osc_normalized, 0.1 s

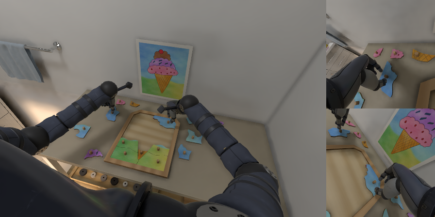R 612 -89 74, 4 6 -100, 86 51 6, 12, tips 15 28 124, 15 66 126, 6 43 74, -10 40 66, -21 39 59. L 620 241 47, 0 0 -100, -64 -76 0, 11, tips 16 -28 124, 15 -66 125, 6 -43 74, -10 -40 66, -21 -39 59. Base. Camera 62 -170 656, 71 16 -68, 25 -97 4

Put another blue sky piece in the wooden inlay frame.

[-0.051, -0.040, 0.001, -0.005, -0.006, 0.109, 0.75, 0.000, 0.000, 0.000, 0.000, 0.000, 0.000, 0.000, 0.000, 0.000, 0.000, 0.000, 0.000, 0.000, 0.000, 0.000, 0.000, 0.000, 0.000, 0.000, 0.000, 0.000, 0.77, 0.000, 0.000, 0.000, 0.000, 0.000, 0.000, 0.000, 0.000, 0.000, 0.000, 0.000, 0.000, 0.000, 0.000, 0.000, 0.000, 0.000, 0.000]
